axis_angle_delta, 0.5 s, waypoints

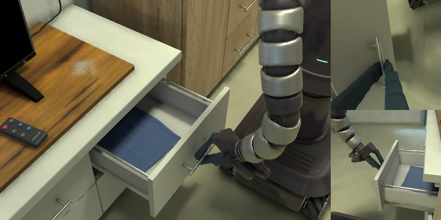R 465 -173 370, -1 -68 -74, 0 74 -68, 9. Camera 1211 223 1520, -55 -39 -74, -57 82 -1

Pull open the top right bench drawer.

position: 0.4 9.3 0.2; rotation: 0.76 -0.51 0.41 1.3; gripper: 0.1
